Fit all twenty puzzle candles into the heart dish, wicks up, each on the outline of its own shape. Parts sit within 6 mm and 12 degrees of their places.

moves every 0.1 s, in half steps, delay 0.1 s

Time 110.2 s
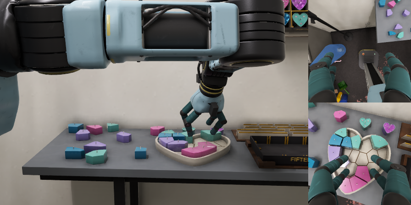C512 R527568476487586549597501523049t519467631i519533631m481533631r481467631e531503376 L368497452503598519598501481112t519566631i519434631m481434631r481566631e297477431

R359480576500458500500e477486596
R353488577500456500500
R353494577502456499500
R353500577502456499500
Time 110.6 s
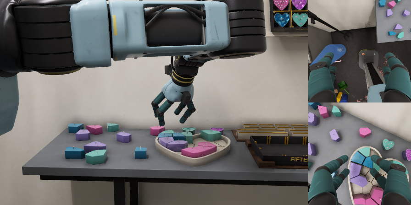C512 R505564488476587544589501545049t519467631i519533631m481533631r481467631e528501390 L368497452503598519598501481112t519566631i519434631m481434631r481566631e297477431

R354508576503456501500
R360516570501456502500
R387536556501464502500
R417548537501474502500
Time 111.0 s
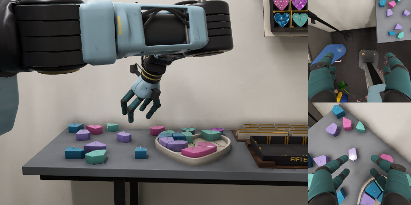C512 R480565501466587536574501567049t519467631i519533631m481533631r481467631e519502409 L368497452503598519598501481112t519566631i519434631m481434631r481566631e297477431

R455542518
R480522505
hold
R501500497502500499500
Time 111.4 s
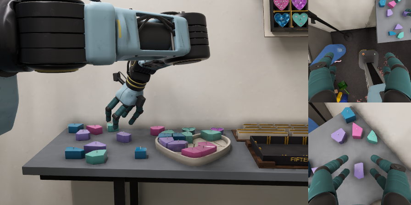C512 R469572506462587532566502575049t519467631i519533631m481533631r481467631e512506417 L368497452503598519598500481112t519566631i519434631m481434631r481566631e297477431

hold
hold
R500518496t500505500i500495500m500495500r500505500e496504505
R499534494500498500500e493508507
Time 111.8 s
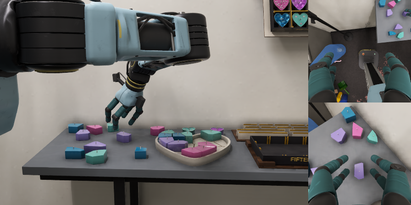C512 R469572506462587532566501575049t519467631i519533631m481533631r481467631e512506417 L368497452503598519598500481112t519566631i519434631m481434631r481566631e297477431

R499542494t500505500m500495500r500505500e494514501
R499536494i500496499m500495499r500505499
R500524496t500509498i500486497m500486497r500514497
Rt500503499i500495499m500495499r500505499
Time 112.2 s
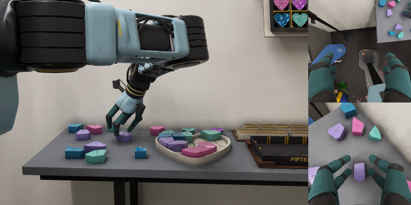C512 R469577506462587532565501576040t519472631i519529631m481528631r481472631e511508418 L368497452503598519598500481112t519566631i519434631m481434631r481566631e297477431

R499502498t500499501i500502501m500502501r500497501
Rm500506502
Rt500497501m500505501
Rm500502500
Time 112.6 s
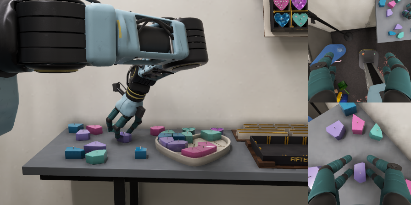C512 R469580506462587532565501576034t519474631i519525630m481525631r481475631e511509418 L368497452503598519598500481112t519566631i519434631m481434631r481566631e297477431

hold
hold
R501498497
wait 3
Rm500493500r500507500
hold
hold
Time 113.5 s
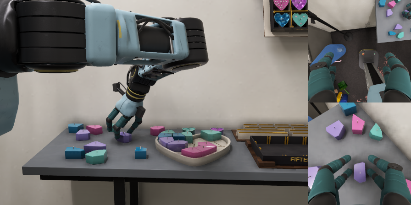C512 R469580506462587532565501576037t519473631i519527631m481524631r481476631e511509418 L368497452503598519598500481112t519566631i519434631m481434631r481566631e297477431

hold
Rm500497500r500503500
Rm500496500r500504499
Rm500494500r500506499
Rm500493499r500507498
Rr500508497
Rm500492497r500508497
hold
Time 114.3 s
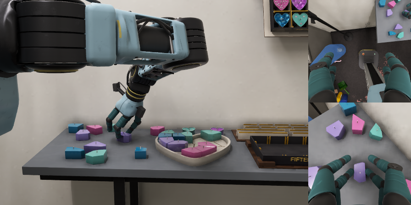C512 R469579506462587532565501576037t519473631i519527631m481520632r481479632e511509418 L368497452503598519598500481112t519566631i519434631m481434631r481566631e297477431

hold
R499486498
R498472497
R501452497
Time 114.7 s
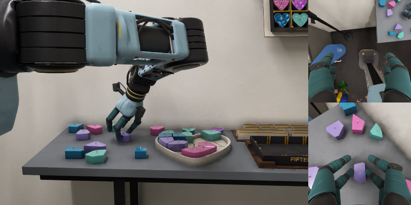C512 R469580506462587532565501576037t519473631i519527631m481520631r481480631e511509418 L368497452503598519598500481112t519566631i519434631m481434631r481566631e297477431

R507440496500504500500
R531438485500516500500
R559442473500534500500
R599458458500558500500
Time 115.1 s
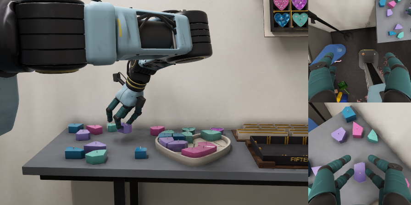C512 R471571505463587533568501574037t519473631i519527631m481520631r481480631e513505416 L368497452503598519598500481112t519566631i519434631m481434631r481566631e297477431

R628470449500576500500
R650486442500586500500e554474408
R657494438500590500500
R659502434500592500500
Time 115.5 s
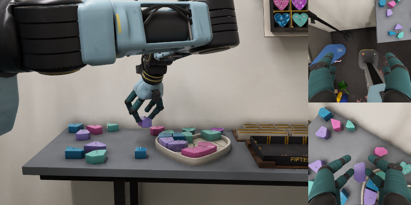C512 R490565498478587545591501542037t519473631i519527631m481520631r481480631e523499402 L368497452504598519598500480112t519566631i519434631m481434631r481566631e297477431

R650506435500590500500
R623512445500574500500
R588518460500552500500
R549516477499530498500
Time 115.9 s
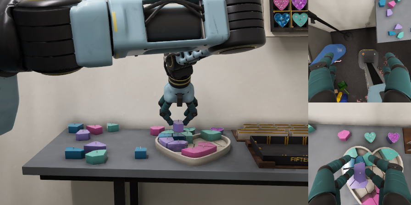C512 R516565488502586551600502493037t519473631i519527631m481520631r481480631e529499388 L368497452503598519598500480112t519566631i519434631m481434631r481566631e297477431

hold
hold
hold
hold
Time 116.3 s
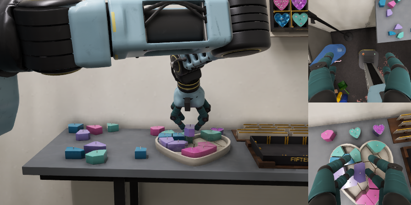C512 R522568486509586549598501480037t519473631i519527631m481520631r481480631e529500386 L368497452503598519598500481112t519566631i519434631m481434631r481566631e297477431

R500508500
R501516502
R501520502
R500518500
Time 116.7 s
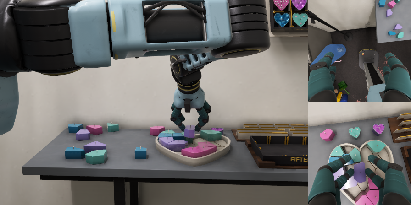C512 R522569486509586549598501480037t519473631i519527631m481520631r481480631e529500387 L368497452503598519598500480112t519566631i519434631m481434631r481566631e297477431

R499516498
R499516498
R499518498
R496522498
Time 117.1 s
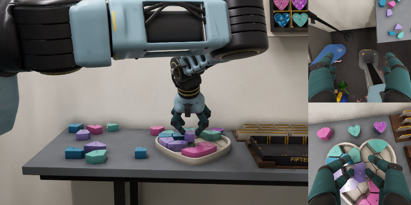C512 R522572486509587549598501480037t519473631i519527631m481520631r481480631e529501388 L368497452503598519598500481112t519566631i519434631m481434631r481566631e297477431

R494522499
R494520499500502500500
R494512499
hold
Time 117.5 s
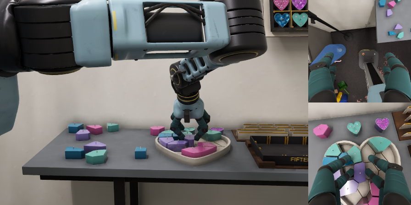C512 R522576486509587549598501480037t519473631i519527631m481520631r481480631e529502389 L368497452503598519598500481112t519566631i519434631m481434631r481566631e297477431

hold
R499500498
hold
hold
Rm500508500r500493500
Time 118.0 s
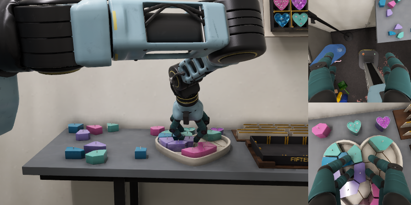C512 R522577486510587549598501479037t519473631i519527631m481520631r481480631e529502389 L368497452503598519598500481112t519566631i519434631m481434631r481566631e297477431

Rm500511500r500490500
Rm500511500r500490500
Rm500504500r500496500
Rm500498500r500501500
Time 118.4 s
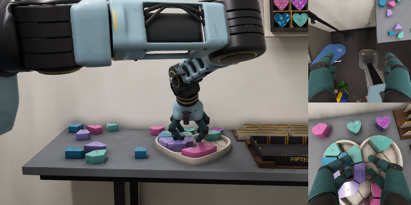C512 R522577486510587549598501479037t519473631i519527631m481529631r481472631e529502389 L368497452503598519598500481112t519566631i519434631m481434631r481566631e297477431

Rm500496500r500504500
hold
hold
hold
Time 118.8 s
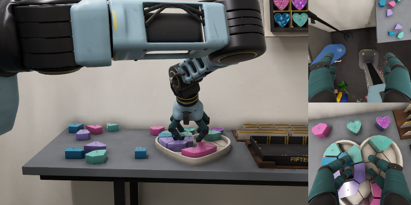C512 R522577486510587549598501479037t519473631i519527631m481527631r481474631e529502389 L368497452503598519598500481112t519566631i519434631m481434631r481566631e297477431

R499486498
R499476498
R499462498e500484496
R493454497
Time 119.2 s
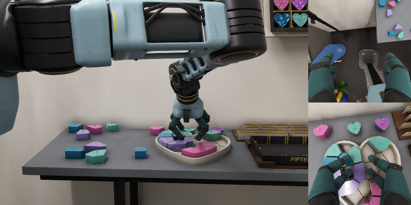C512 R522575486510587549598501479037t519473631i519527631m481526631r481474631e529502389 L368497452503598519598500481112t519566631i519434631m481434631r481566631e297477431

R472446489
R446442477500502500500
R411454466500506500500
R384470457500508500500
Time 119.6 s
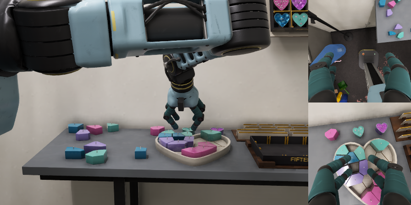C512 R518567485510586549598501479037t519473631i519527631m481526631r481474631e529499386 L368497452503598519598500481112t519566631i519434631m481434631r481566631e297477431

R369492452500508500500
R368506450500508500500
R389534458
R419554468e490506537
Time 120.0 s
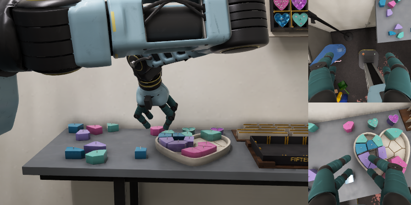C512 R495565476513586549596500474037t519473631i519527631m481526631r481474631e529499387 L368497452503598519598500481112t519566631i519434631m481434631r481566631e297477431

R455548481499502503500
R479528489
hold
hold
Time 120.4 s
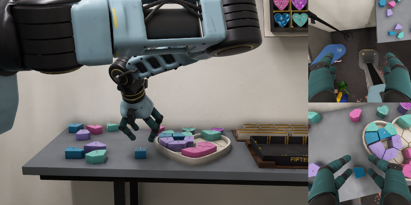C512 R488572474513586549596501472037t519473631i519527631m481526631r481474631e528500392 L368497452503598519598500480112t519566631i519434631m481434631r481566631e297476431

hold
hold
R498518497t500498500i500502500m500502500r500497500
R497534495500498500500
R497542495t500499500
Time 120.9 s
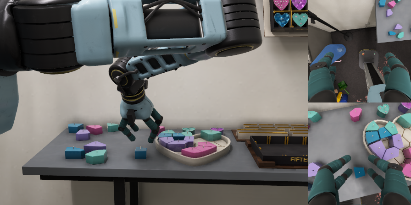C512 R488573473513587549596501472038t519473631i519527631m481526631r481474631e528500392 L368497452503598519598500481112t519566631i519434631m481434631r481566631e297476431

R498536497
R498524497
hold
hold
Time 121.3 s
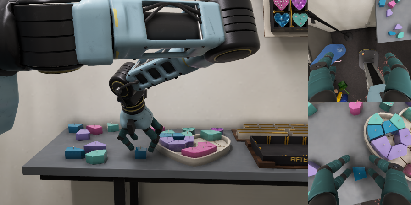C512 R487579473512587548596501473041t519472631i519528631m481528631r481472631e527502393 L368497452503598519598500481112t519566631i519434631m481434631r481566631e297476431

hold
hold
Rm500493500r500507500
hold
hold
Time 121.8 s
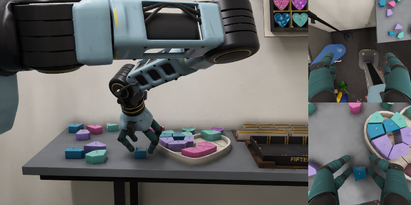C512 R487580473512587549596501473041t519472631i519528631m481525631r481474631e527502394 L368497452503598519598500481112t519566631i519434631m481434631r481566631e297476431

hold
Rm500497499r500504500
Rm500496499r500505500
Rm500495498r500507499
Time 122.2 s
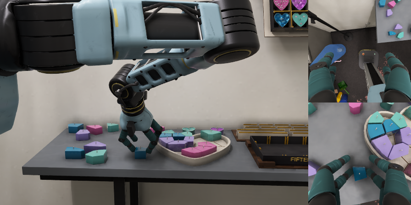C512 R487580473512587549596501473041t519472631i519528631m481523632r481477631e527502394 L368497452503598519598500481112t519566631i519434631m481434631r481566631e297476431

Rm500494498r500508499
Rm500493498r500508498
Rm500492498r500508497
hold
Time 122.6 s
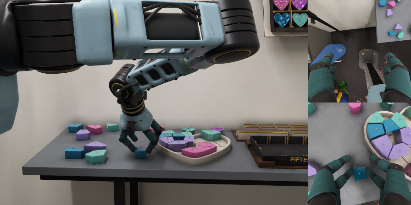C512 R487580473512587549596501473041t519472631i519528631m481522631r481479632e527502393 L368497452503598519598500481112t519566631i519434631m481434631r481566631e297476431

hold
R501486497
R501472497
R499454498
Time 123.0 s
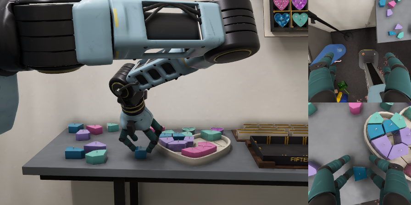C512 R487579473512587549596501473041t519472631i519528631m481522631r481479631e527502393 L368497452503598519598500481112t519566631i519434631m481434631r481566631e297476431

R500442500500502500500
R512440504499516498500
R524448509500534500500
R537464515500554500500e489480528
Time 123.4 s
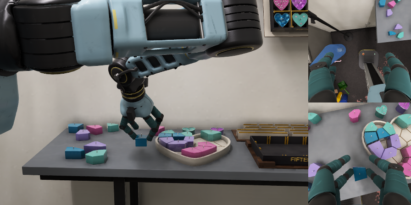C512 R488571473513587548596501471041t519472631i519529631m481522631r481479631e528500391 L368497452503598519598500481112t519566631i519434631m481434631r481566631e297476431

R547476518500568500500
R555484520499580498500
R559488522499586498500
R560492521499588498500
